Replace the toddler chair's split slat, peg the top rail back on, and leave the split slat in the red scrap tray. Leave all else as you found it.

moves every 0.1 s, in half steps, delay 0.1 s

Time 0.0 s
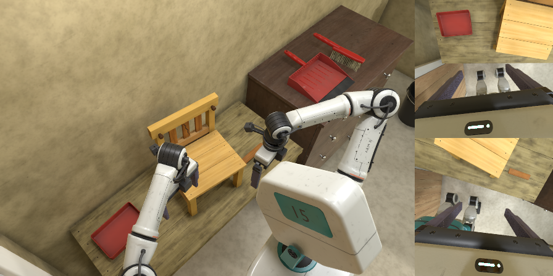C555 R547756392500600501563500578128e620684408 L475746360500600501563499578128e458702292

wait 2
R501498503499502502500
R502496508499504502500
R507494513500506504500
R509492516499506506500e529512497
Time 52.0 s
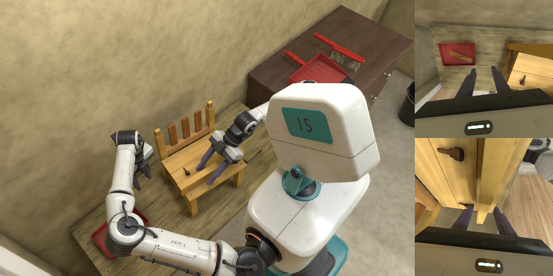C555 R492780399446575462557499418060e592739465 L438772389500600500558500582046e449695317

hold
hold
hold
R500498500500500500460
R500498500500500500460
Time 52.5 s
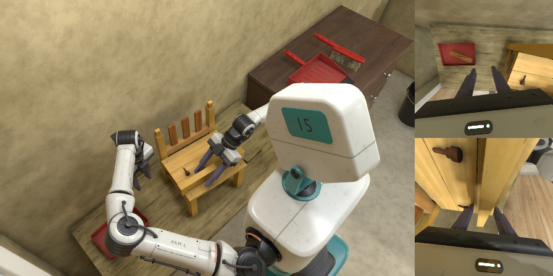C555 R491782398445575462557500418060e591740465 L438772389500600500558500582046e449695317

R500500500500500500460
hold
R500500500500500500460
R500500500498500499474e499492502
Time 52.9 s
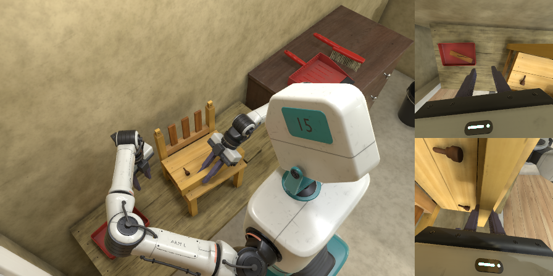C555 R491782398445574462557500418026e591740465 L438772389500600500558500582046e449695317

hold
hold
R500494500
R503484499
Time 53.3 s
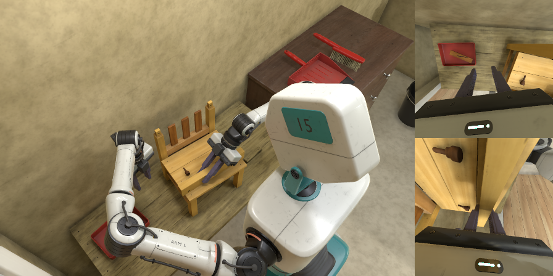C555 R491782398446574461557499418026e591739465 L438772389500600500558500582046e449695317

R501466503
R496446507
R487434516
R477428531
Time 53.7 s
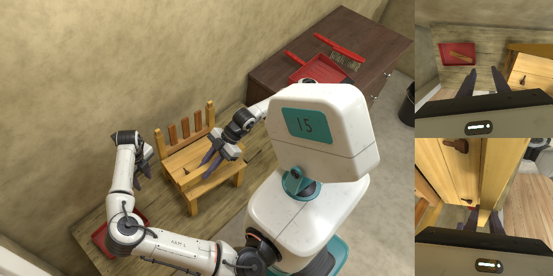C555 R491773399446574461557499418026e590736466 L438772389500600500558500582046e449695317

R469424545
R464424551
R461426552
R463424553
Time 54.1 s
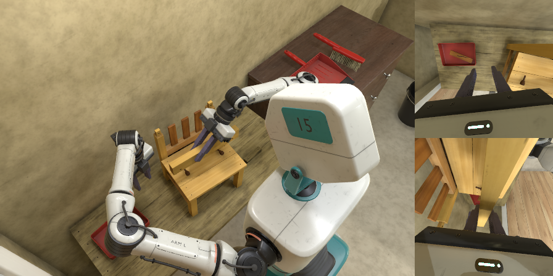C555 R484757409446574461557498418026e587728466 L438772389500600500558500582046e449695317

R465424554
R466424552
R464434551
R463454553
